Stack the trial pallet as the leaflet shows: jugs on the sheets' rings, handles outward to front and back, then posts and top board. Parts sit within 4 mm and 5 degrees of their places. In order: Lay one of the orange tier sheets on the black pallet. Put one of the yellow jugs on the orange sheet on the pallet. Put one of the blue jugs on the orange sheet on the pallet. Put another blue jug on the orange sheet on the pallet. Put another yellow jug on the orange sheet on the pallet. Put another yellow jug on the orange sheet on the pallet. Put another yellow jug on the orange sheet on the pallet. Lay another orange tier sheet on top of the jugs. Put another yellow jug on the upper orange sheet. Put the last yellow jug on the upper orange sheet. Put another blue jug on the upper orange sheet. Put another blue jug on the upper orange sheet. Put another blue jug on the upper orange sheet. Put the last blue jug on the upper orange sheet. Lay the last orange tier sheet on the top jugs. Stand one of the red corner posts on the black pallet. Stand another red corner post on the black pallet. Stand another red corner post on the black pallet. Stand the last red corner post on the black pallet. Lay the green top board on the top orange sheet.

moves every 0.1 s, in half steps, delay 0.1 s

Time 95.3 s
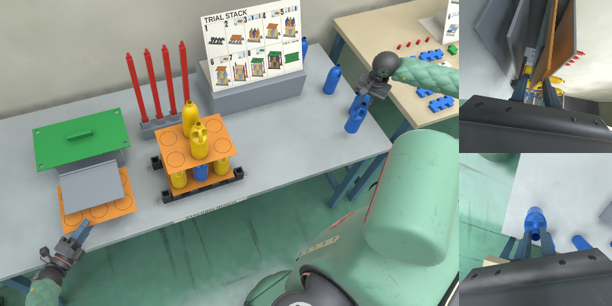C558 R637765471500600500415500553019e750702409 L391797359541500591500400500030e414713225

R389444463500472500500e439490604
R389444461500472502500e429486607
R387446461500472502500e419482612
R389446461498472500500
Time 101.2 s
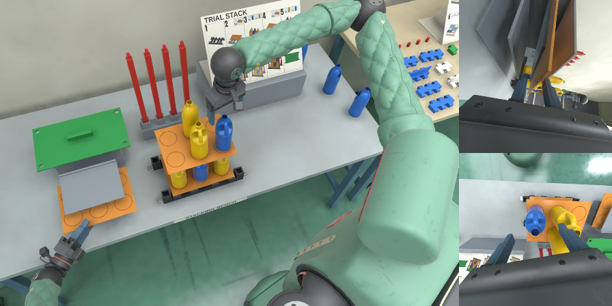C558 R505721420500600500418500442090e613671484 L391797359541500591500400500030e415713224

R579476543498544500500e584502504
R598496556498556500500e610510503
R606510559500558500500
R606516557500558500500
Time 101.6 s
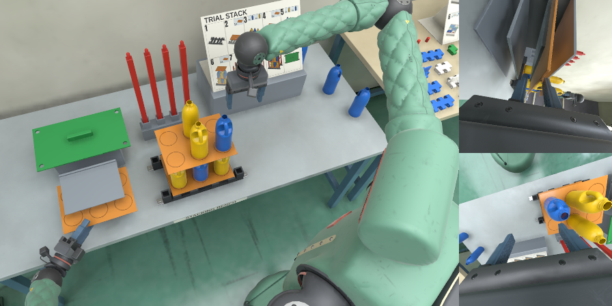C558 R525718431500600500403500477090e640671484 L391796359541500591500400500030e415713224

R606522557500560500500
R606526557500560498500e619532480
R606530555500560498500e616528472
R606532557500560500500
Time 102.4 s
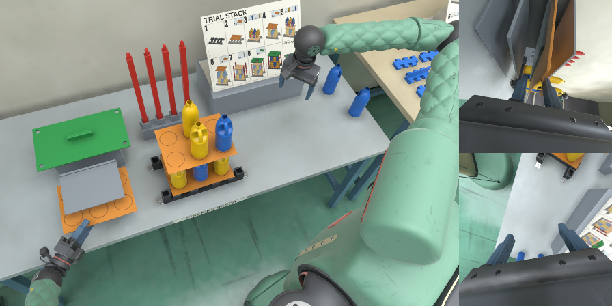C558 R569731456500600500420500560090e694687469 L391797359541500591500400500030e415713224

R606538555500560500500
R604536553500558500500
R604538555502558500500
R604536553502556500500
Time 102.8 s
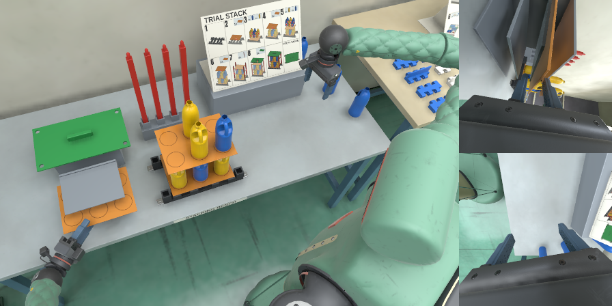C558 R588739466500600499449500586090e712693457 L391796359541500591500400500030e414713224

R606538555500558498500
R604536557500558498500e562522434
R604538555500558500500e556524436
R604536555502558500500e550520439
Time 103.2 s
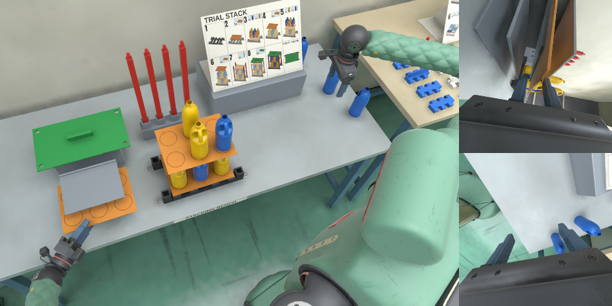C558 R610747478500600499489501599090e728698441 L391797359541500591500400500030e414713224

R604538555502558498500e542512445
R602538555500558500500e535514450
R602540555500558500500e531510454
R600542553502556500500e522506462
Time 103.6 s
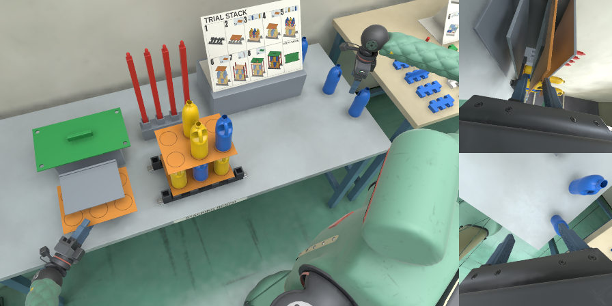C558 R632756490499600499532501595090e740702427 L391796359541500591500400500030e414713224

R600550555502556498500e518506469
R590554550502550500500e513504477
R573562539502542500500e507500487
R550556525502528500500e500502498
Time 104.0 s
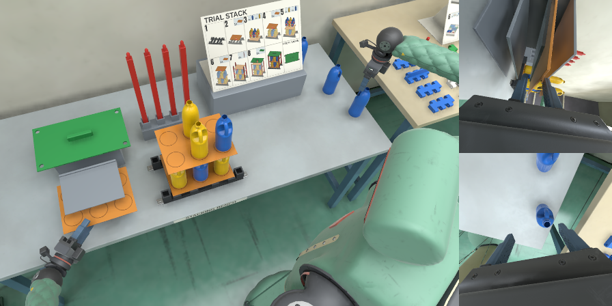C558 R653770503500600500568501573090e746704417 L391797359541500591500400500030e414714225

R525544512500514500500
R508526503
R500510498502500498500
hold
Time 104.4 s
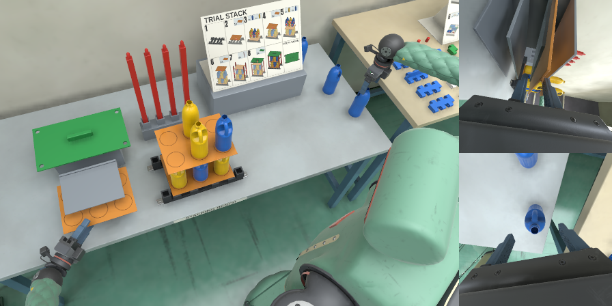C558 R657777505500600499573501569090e746703417 L391797359541500591500400500030e414713225

hold
hold
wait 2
R498496496
R496496494
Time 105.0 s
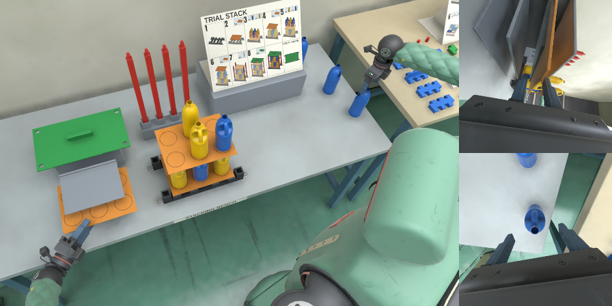C558 R656777505500600500573500569090e746703417 L391796359541500591500400500030e414713225

R498496496
hold
hold
R500516498500500500460
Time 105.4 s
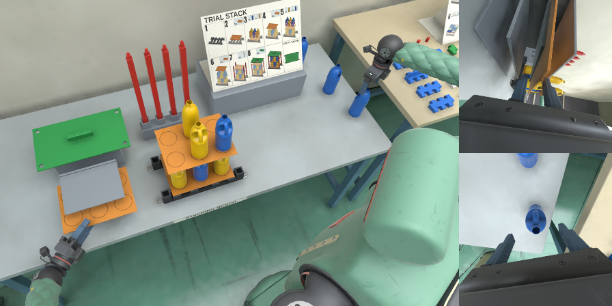C558 R656777504500600500573500569090e746703417 L391797359541500591500400500030e414713225

R498532500500500500460
R498524500500500502460
R500506500500500502460
R502496498500500500460
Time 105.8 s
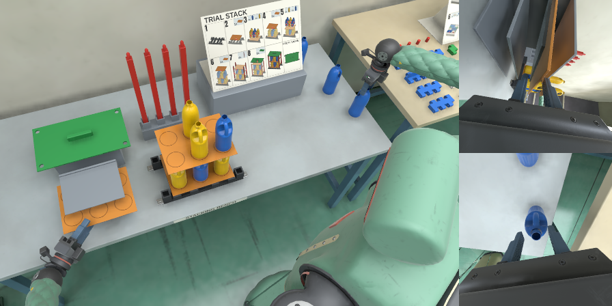C558 R656782505500600500573500569050e745703418 L391797359541500591500400500030e414713225

R500496496500500500460
R500496498502500500469
hold
R500498498500500500500
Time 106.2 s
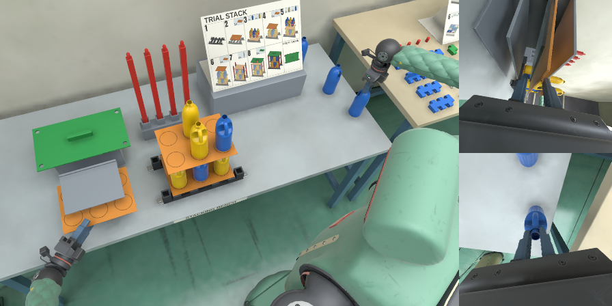C558 R656782505500600500573500569018e745702418 L391796359541500591500400500030e414713225

R500494498e495508508
R498478496
R492456495
R467434482
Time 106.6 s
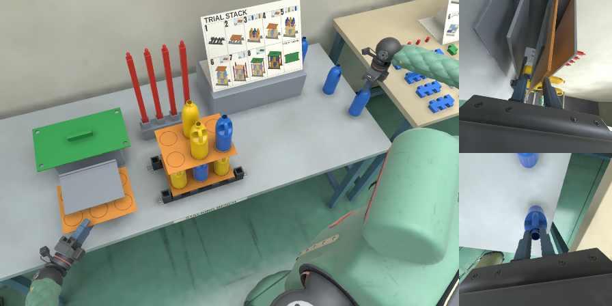C558 R655779505500600500573500569018e745704418 L391797359541500591500400500030e414713225

R436420472500502500500e484498529
R409422464e471498548
R393430457500504500500e460490563
R385438454500504500500e453486571
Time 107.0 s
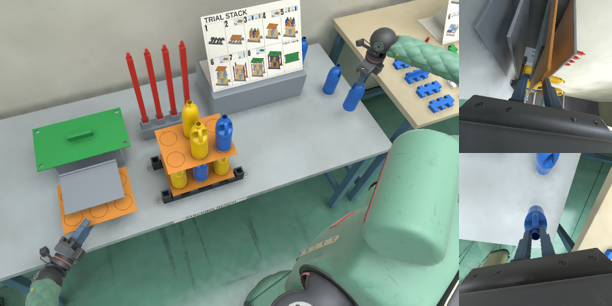C558 R640764499500600500574500568018e743703422 L391796359541500591500400500030e414714225

R385444452500504500500e447486576
R380444450e435480584
R380448450498504500500e430478587
R381448452
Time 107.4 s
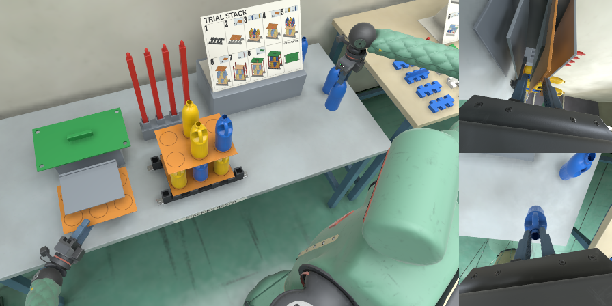C558 R616753489500600500575499566018e733700436 L391797359541500591500400500030e414713225

R381446452500504502500
R383446452500504502500
R380446450
R381446452500504500500
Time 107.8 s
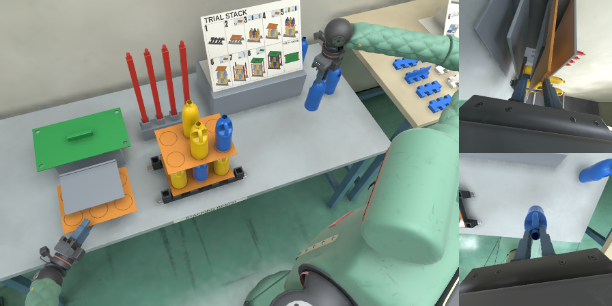C558 R586740478500600500577500563018e711693457 L391797359541500591500400500030e414713224

R383448454500504500500
R381448452500504500500e377452574
R383450454500504502500
R383450452500504502500
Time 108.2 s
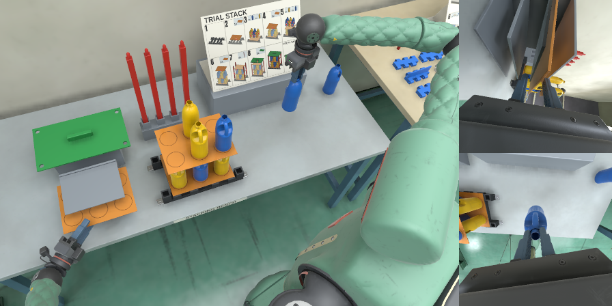C558 R561730468500600501579499561018e687684472 L391797359541500591500400500030e414714224

R380454450498504500500
R381460452500504500500e359456546
R379462452500504502500e356456536
R380466450500504502500e360462527
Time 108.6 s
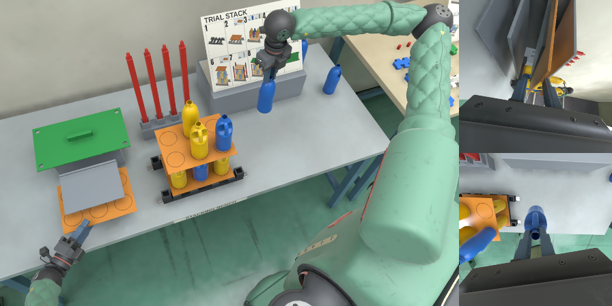C558 R538722459501600500581499559018e666677479 L391797359541500591500400500030e415713224

R378470448500504502500e353468520
R376476448500504502500e350470512
R380486450500504500500e352476504
R391504455500504500500e364488499
